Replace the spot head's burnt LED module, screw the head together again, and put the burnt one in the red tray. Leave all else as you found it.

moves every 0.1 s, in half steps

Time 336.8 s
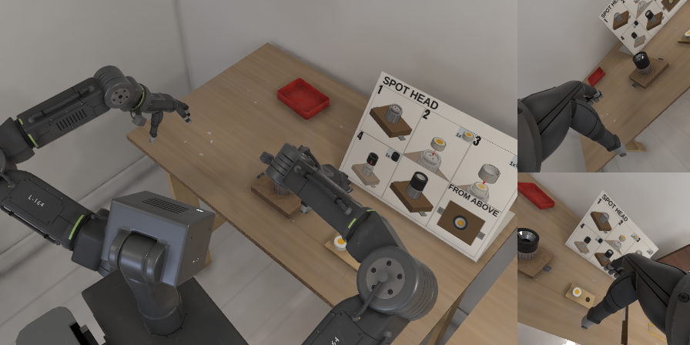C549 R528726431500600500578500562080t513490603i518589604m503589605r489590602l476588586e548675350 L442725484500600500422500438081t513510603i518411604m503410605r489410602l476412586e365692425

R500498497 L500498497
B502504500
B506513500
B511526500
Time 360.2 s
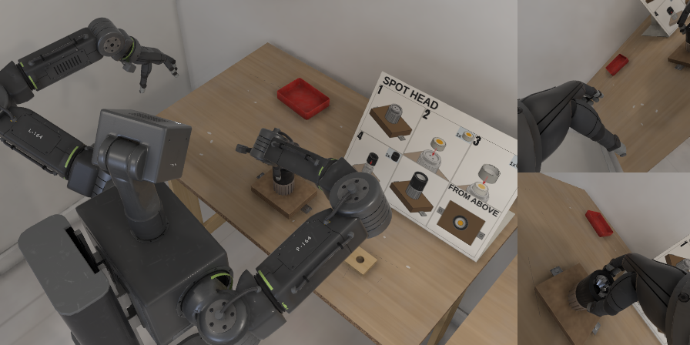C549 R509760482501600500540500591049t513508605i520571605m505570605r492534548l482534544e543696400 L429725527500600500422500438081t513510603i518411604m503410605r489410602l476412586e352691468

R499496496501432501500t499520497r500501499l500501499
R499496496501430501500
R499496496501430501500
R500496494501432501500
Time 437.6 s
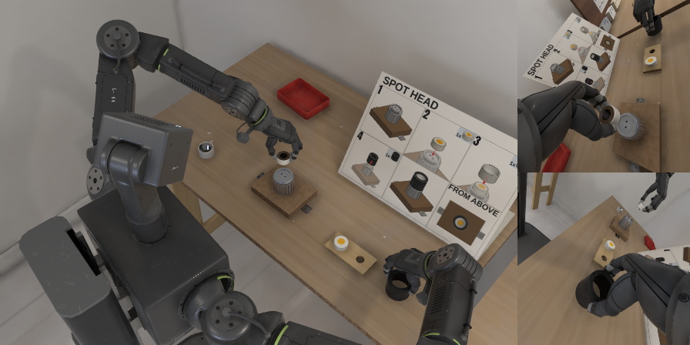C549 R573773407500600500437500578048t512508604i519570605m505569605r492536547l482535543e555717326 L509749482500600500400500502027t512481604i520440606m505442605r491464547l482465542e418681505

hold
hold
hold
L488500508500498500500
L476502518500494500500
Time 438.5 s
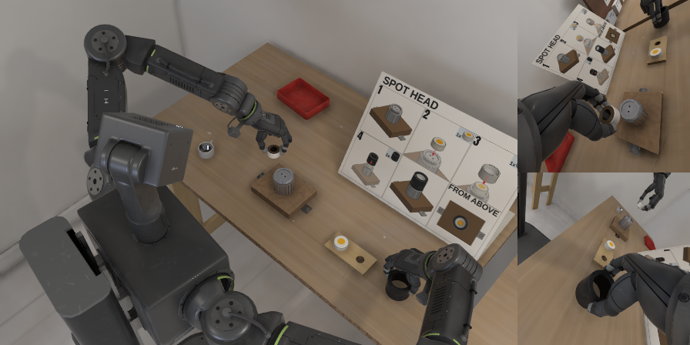C549 R573773407500600500437500578048t512508604i519570605m505569605r492536547l482535543e555717326 L503750488500600500400500497027t512481604i520440606m505442605r491464547l482465542e408686507

L432522568500488500500
L432524571500488500500
L432524571501488501500
L431526573501488501500
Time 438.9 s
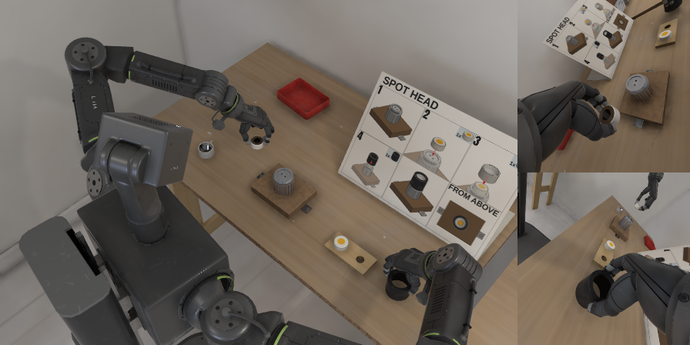C549 R573773407500600500437500578048t512508604i519570605m505569605r492536547l482535543e555717326 L490754501500600499401500489027t512481604i520440606m505442605r491464547l482465542e394695507

L432528571501488501500
L432528571501488501500
L432528574501488501500
L432526574501488501500
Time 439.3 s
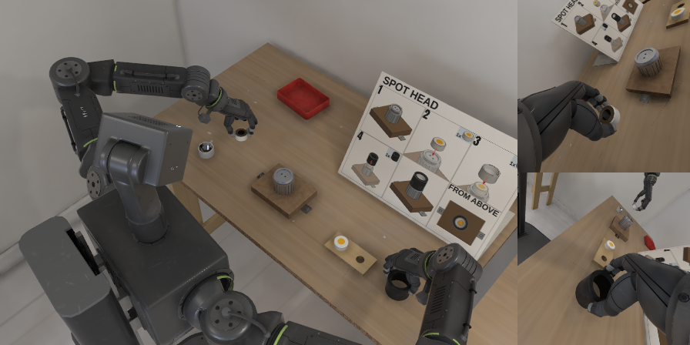C549 R573773407500600500437500578048t512508604i519570605m505569605r492536547l482535543e555717326 L479759514500600500402500482027t512481604i520440606m505442605r491464547l482465542e382708505

L432526574501488501500
L434528573501488501500
L434528573501488501500
L434526570501488501500t502475491m500509497e473566476
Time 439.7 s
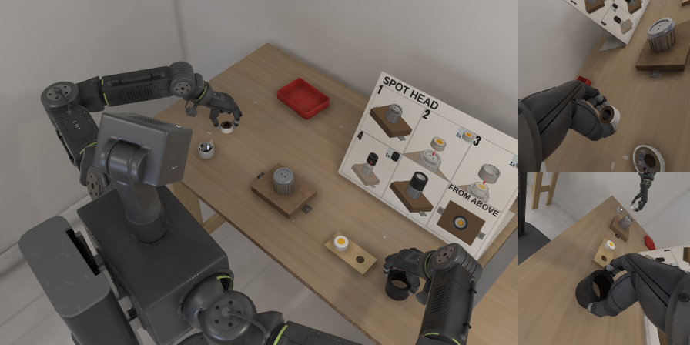C549 R573773407500600500437500578048t512508604i519570605m505569605r492536547l482535543e555717326 L469764526500600500403500475027t512481604i520440606m505442605r491464547l482465542e374723501

L435524566501488501500
L440522559501490501500
L453516547501492501500
L468512534501494501500
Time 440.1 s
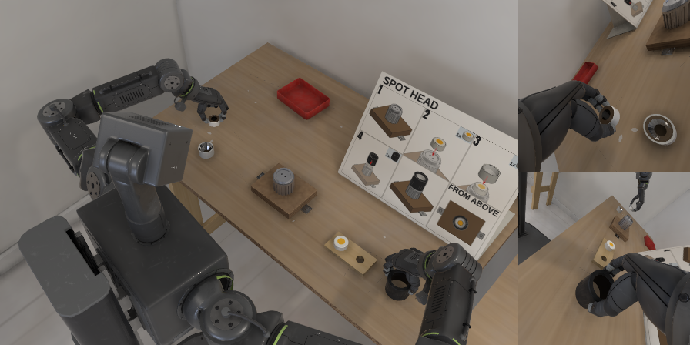C549 R572773407500600500437500578048t512508604i519570605m505569605r492536547l482535543e555717326 L460767535500600500405500470027t511481604i520440606m505441605r491464547l482465542e371732497

L482506519
L491502508
hold
hold
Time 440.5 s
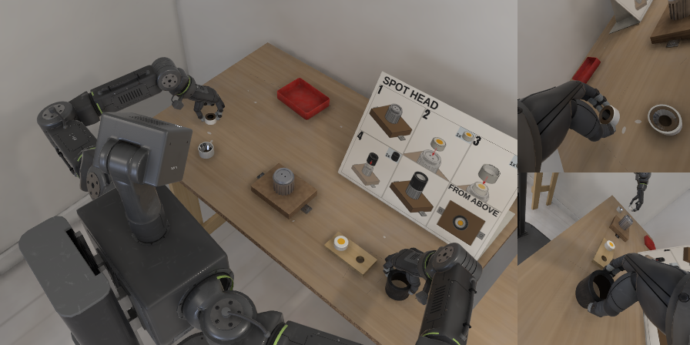C549 R573773407500600500437500578048t512508604i519570605m505569605r492536547l482535543e555717326 L457769539500600500405500468027t511481604i520440606m505441605r491464547l482465542e370733497

hold
hold
hold
hold
L500498497
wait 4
Le503508500
Le507526499
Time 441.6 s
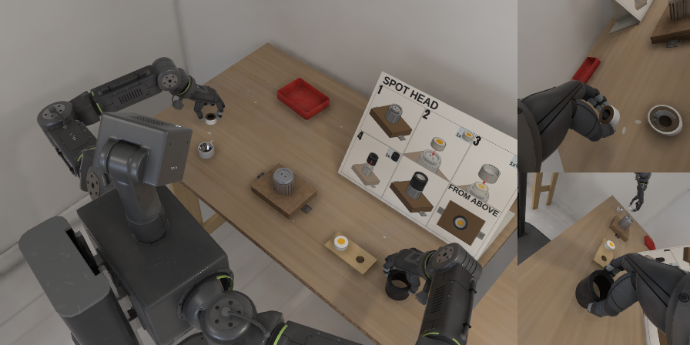C549 R573773407500600500437500578048t512508604i519570605m505569605r492536547l482535543e555717326 L457769539500600500405500468027t511481604i520440606m505441605r491464547l482465542e370733497

Lt504475492e510542496
Le516556497
Le520558495
hold
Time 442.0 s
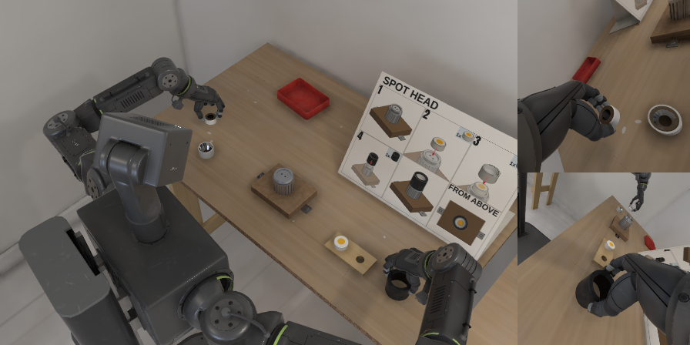C549 R573773407500600500437500578048t512508604i519570605m505569605r492536547l482535543e555717326 L457769539500600500405500468027t512481604i520440606m505442605r491464547l482465542e373741496

hold
hold
L499498499
hold
hold
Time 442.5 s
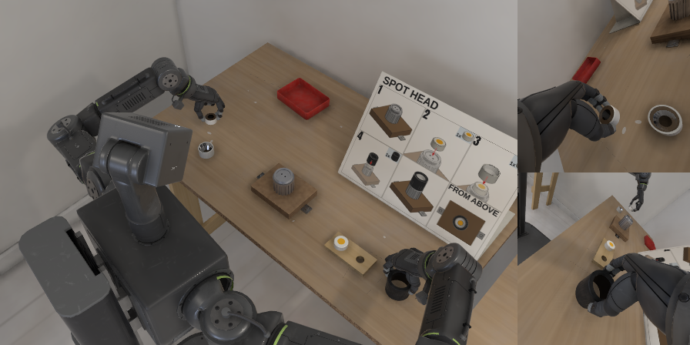C549 R573773407500600500437500578048t512508604i519570605m505569605r492536547l482535543e555717326 L457769539500600500405500468027t512481604i520440606m505442605r491464547l482465542e374744496

L511498503500496500500e502476511
L526500509500494500500
L549502518500488500500
L559502527500484497500e539456540
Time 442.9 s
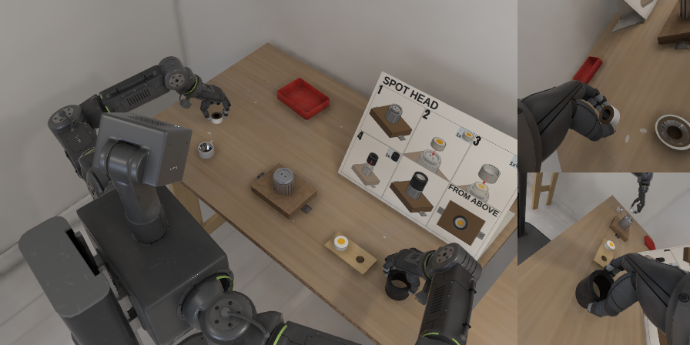C549 R572773407500600500437500578048t512508604i519570605m505569605r492536547l482535543e555717326 L461769540499600500406499466027t512481604i520440606m505442605r491464547l482465542e375738499

L569502538501478499500
L578502543501476499500
L588502542501476499500
L595502541501476499500e612548529
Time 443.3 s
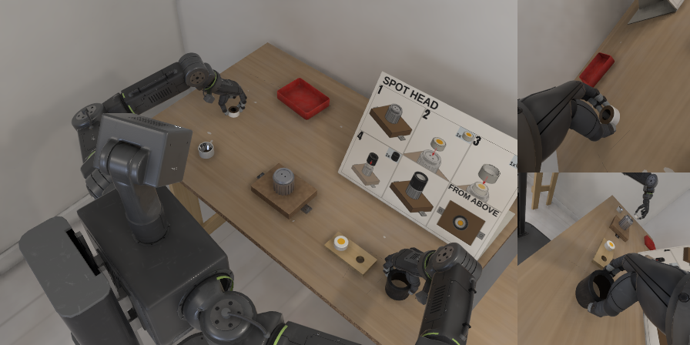C549 R573773407500600500437500578048t512508604i519570605m505569605r492536547l482535543e555718326 L475770548500600499412499452027t512481604i520440606m505442605r491464547l482465542e388742505

L597500540501476499500e606522529
L594500539501476499500
L593498538503476500500e604500523
L593496538504476499500
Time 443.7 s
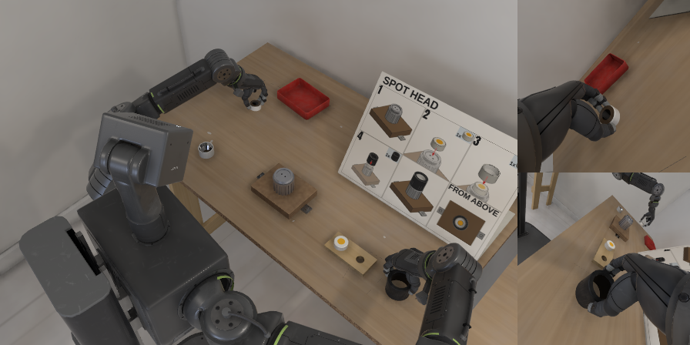C549 R573773407500600500437500578048t512508604i519570605m505569605r492536547l482535543e555717326 L491771555499600499419499441027t512480604i520440606m505442605r491464547l482465542e405745509

L594494539504476499500
L593494541503476497500
L593494538501476499500
L593492538503476500500
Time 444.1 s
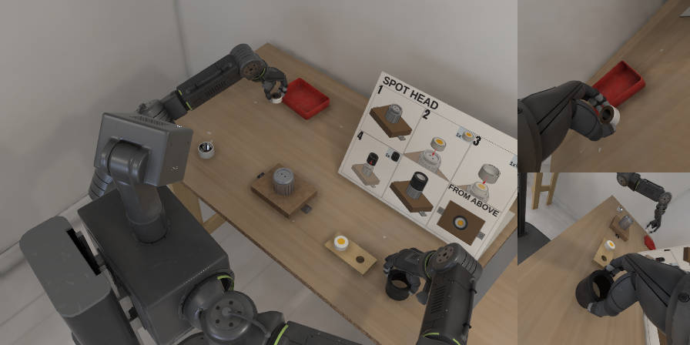C549 R573773407500600500437500578048t512508604i519570605m505569605r492536547l482535543e555717326 L505770561500600499427499432027t512480604i520440606m505442605r491464547l482465542e424745510

L593492538503476500500
L590496538503476500500t505475491
L577502533503478500500
L564510526503480500500
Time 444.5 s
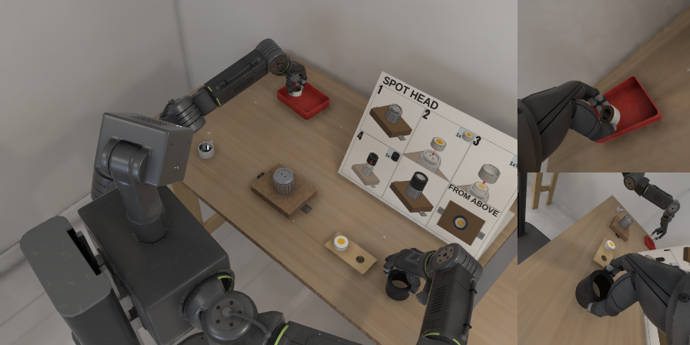C549 R573773407500600500437500578048t512508604i519570605m505569605r492536547l482535543e555717326 L521770568500600499438499421027t513480604i520440606m505442605r491464547l482465542e444739508

L546514521504484499500
L529514514503488500500
L515510505
L506504500
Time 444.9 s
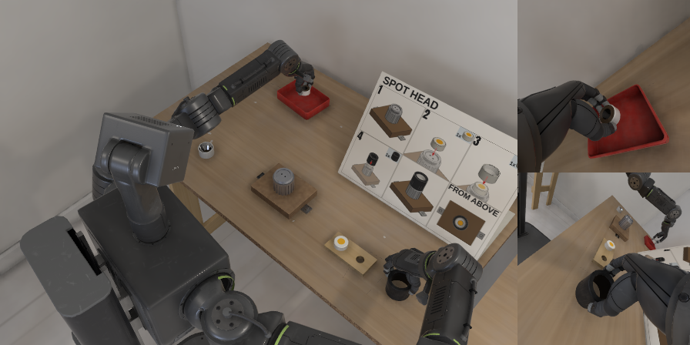C549 R573773407500600500437500578048t512508604i519570605m505569605r492536547l482535543e555717326 L526772571499600500443499418027t514480604i520440606m505442605r491464547l482465542e455735504

L500500497501498499500
Lt502476491i498516495
hold
hold
